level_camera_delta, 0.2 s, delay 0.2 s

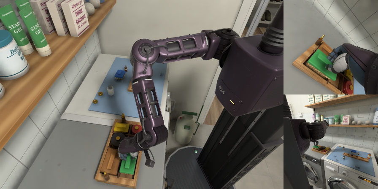R -56 657 292, 1 100 0, -99 1 15, 13, tips 12 26 104, 19 52 105, 5 51 105, -8 36 47, -18 35 42. Base. Camera 1603, 0 72 69, 100 1 0

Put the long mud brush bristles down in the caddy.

R498524500500502502487t501519493i499492497m500489495r500499500l500500500 B500500500
